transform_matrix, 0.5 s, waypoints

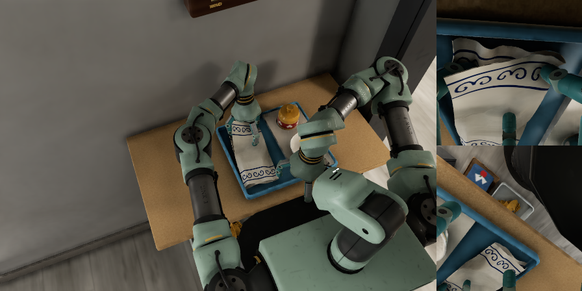R 279 -85 115, -1 0 -100, -17 99 0, 118, tips 0 -67 147, 58 33 147, -58 33 147. L 546 -37 28, -20 -1 -98, 55 -83 -10, 77, tips 0 48 147, 42 -22 146, -38 -22 147. Base. Camera -74 246 1006, 53 -15 -84, -35 -94 -5
right matrix: -0.986 -0.168 -0.009 0.279 -0.168 0.986 -0.003 -0.085 0.010 -0.001 -1.000 0.115; gripper: 0.118; thumb: 0.000 -0.067 0.147; index: 0.058 0.033 0.147; middle: -0.058 0.033 0.147
left matrix: 0.810 0.550 -0.204 0.546 0.559 -0.829 -0.014 -0.037 -0.177 -0.102 -0.979 0.028; gripper: 0.077; thumb: 0.000 0.048 0.147; index: 0.042 -0.022 0.146; middle: -0.038 -0.022 0.147
base: 0.000 0.000 0.000

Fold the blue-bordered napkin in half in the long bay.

right matrix: -0.986 -0.168 -0.009 0.279 -0.168 0.986 -0.005 -0.085 0.010 -0.003 -1.000 0.115; middle: -0.058 0.034 0.147
left matrix: 0.776 0.592 -0.217 0.541 0.602 -0.798 -0.025 -0.038 -0.187 -0.111 -0.976 0.025; gripper: 0.075; thumb: 0.000 0.046 0.146; index: 0.041 -0.024 0.147
